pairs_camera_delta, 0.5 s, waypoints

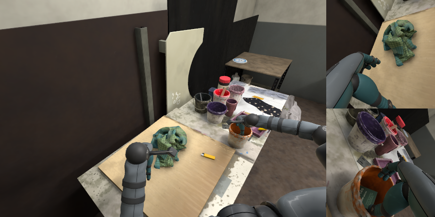R 469 127 971, 21 73 65, 12 -68 72, 66, tips 15 6 125, 23 87 125, 6 87 125, -10 41 66, -22 39 59. L -58 224 647, 3 81 58, 5 58 -82, 96, tips 15 12 123, 21 -106 124, 4 -106 125, -13 -107 122, -28 -104 102. Camera 803, -3 -81 -58

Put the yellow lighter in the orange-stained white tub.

R: position x=-21 y=-43 z=-44 rotation rx=-0.1 ry=-0.1 rz=+2.0 grip=-2 thumb thumb_x=+0 thumb_y=+2 thumb_z=+0 index index_x=+0 index_y=-1 index_z=+0 middle middle_x=+0 middle_y=-1 middle_z=+0 ring ring_x=+0 ring_y=+0 ring_z=+0 little little_x=+0 little_y=+0 little_z=+0 | L: position x=+0 y=+0 z=+0 rotation rx=-0.1 ry=+0.0 rz=+0.0
